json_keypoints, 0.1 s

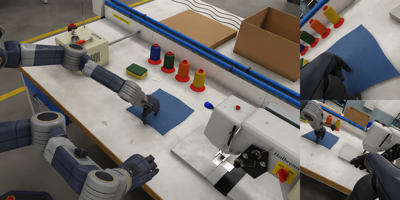R 589 -162 1041, -4 32 -95, 69 69 21, 96, tips 15 -12 123, 21 106 124, 4 106 125, -13 107 122, -28 104 102. L 650 245 867, 1 0 -100, -62 -78 -1, 35, tips 15 -14 124, 15 -84 126, 6 -44 74, -10 -40 66, -21 -39 59. Camera 607 -636 1745, 3 75 -66, 100 1 6
{"right": {"points": [594.0, -200.7, 1154.1, 549.0, -202.0, 1028.7, 629.3, -121.7, 1052.7], "thumb": [14.9, -12.0, 123.1], "index": [21.1, 105.6, 124.2], "middle": [4.0, 106.3, 125.3], "ring": [-12.5, 106.7, 121.6], "little": [-28.1, 104.4, 102.2]}, "left": {"points": [648.4, 244.2, 986.8, 632.5, 223.3, 866.5, 666.7, 266.0, 867.0], "thumb": [15.3, -14.2, 124.2], "index": [14.9, -84.2, 125.9], "middle": [6.1, -43.6, 74.4], "ring": [-9.6, -40.1, 65.9], "little": [-20.8, -39.2, 59.3]}}

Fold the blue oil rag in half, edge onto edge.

{"right": {"points": [594.1, -200.6, 1154.3, 549.0, -201.9, 1028.9, 629.3, -121.7, 1052.9]}, "left": {"points": [623.0, 237.3, 985.0, 614.1, 226.0, 865.0, 632.0, 248.5, 865.0], "thumb": [16.3, -34.2, 121.3], "index": [16.9, -62.2, 122.9], "middle": [6.1, -43.6, 71.5], "ring": [-9.6, -40.2, 62.9], "little": [-20.8, -39.2, 57.3]}}
